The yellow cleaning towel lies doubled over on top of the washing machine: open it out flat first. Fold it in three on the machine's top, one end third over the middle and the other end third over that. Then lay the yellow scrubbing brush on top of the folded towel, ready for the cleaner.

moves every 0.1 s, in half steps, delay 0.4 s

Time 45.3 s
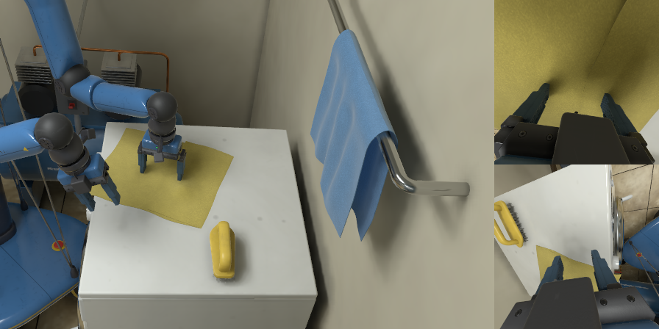C544 R451748464539592503408539493052e359730482 L478776519501600500599499488094e412735562

hold
R507502498
R508504496
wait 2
R500500500 L493518495499482502500
R496500500501500498500 L493520489499466502500
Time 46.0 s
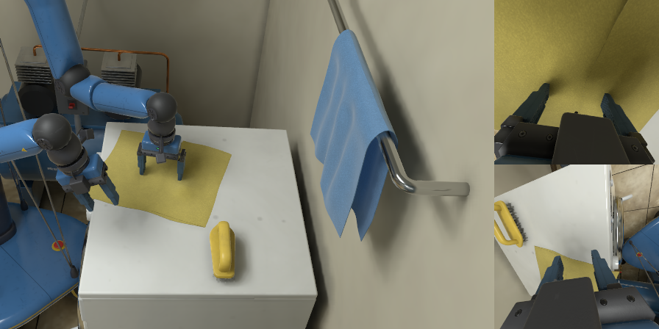C544 R451748464539592503408539493052e360729482 L478776519501600500599499490094e412735562

R492502499 L492520486499462502500
R492502497501500498500 L491518488499464502500
L492520493501476503500
hold
hold
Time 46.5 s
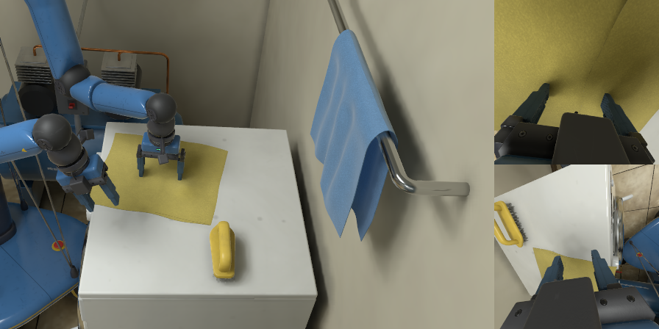C544 R450748464540592503409540493052e358730482 L477776517501600499600499508094e413735561

hold
L495496502
L492474504500504500490
L492464504500534494489
L486470508500568489476
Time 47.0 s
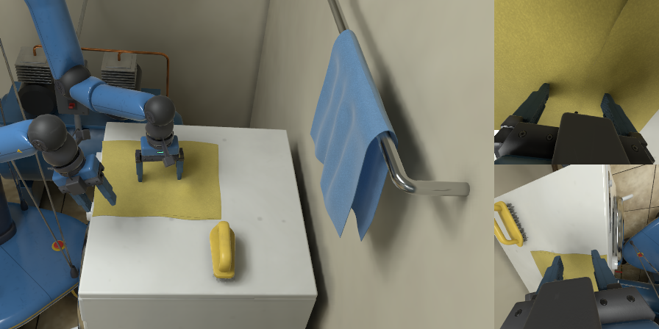C544 R449748464540591503409540493052e357730483 L477776516501600500598499518094e413735561

L483478511501588485500
L481482512502594484465
L479486510502598484500
L478490509502600484500
L474492512500600487500
